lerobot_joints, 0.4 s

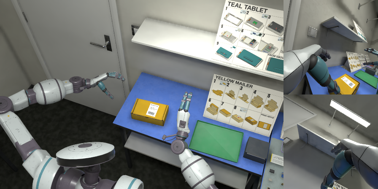R joints 58 69 -28 134 133 50 -78, 734 -307 1074, 99 3 -14, 14 1 99, 119, tips 21 -14 152, 30 128 154, 6 131 155. L joints 151 63 -124 107 22 19 118, 766 146 1017, 0 -85 -53, -85 28 -45, 110, tips 21 8 153, 30 -123 154, 6 -123 155. Torso joints 281. Base. Camera -277 -493 2487, 56 25 -79, 34 -94 -6
{"right_j1.pos": 57.8, "right_j2.pos": 69.1, "right_j3.pos": -27.9, "right_j4.pos": 133.5, "right_j5.pos": 132.9, "right_j6.pos": 49.7, "right_j7.pos": -77.9, "right_grip.pos": 100, "right_thumb_x.pos": 21.4, "right_thumb_y.pos": -13.7, "right_thumb_z.pos": 151.9, "right_index_x.pos": 30.1, "right_index_y.pos": 127.8, "right_index_z.pos": 154.2, "right_middle_x.pos": 5.6, "right_middle_y.pos": 130.5, "right_middle_z.pos": 155.0, "left_j1.pos": 150.8, "left_j2.pos": 63.1, "left_j3.pos": -124.1, "left_j4.pos": 107.4, "left_j5.pos": 22.3, "left_j6.pos": 19.2, "left_j7.pos": 117.8, "left_grip.pos": 93, "left_thumb_x.pos": 21.1, "left_thumb_y.pos": 7.6, "left_thumb_z.pos": 153.3, "left_index_x.pos": 30.2, "left_index_y.pos": -123.0, "left_index_z.pos": 154.4, "left_middle_x.pos": 5.5, "left_middle_y.pos": -122.8, "left_middle_z.pos": 154.7, "t1.pos": 281.4, "forward.pos": 0.0, "left.pos": 0.0, "turn_left.pos": 0.0}

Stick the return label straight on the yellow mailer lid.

{"done": true}
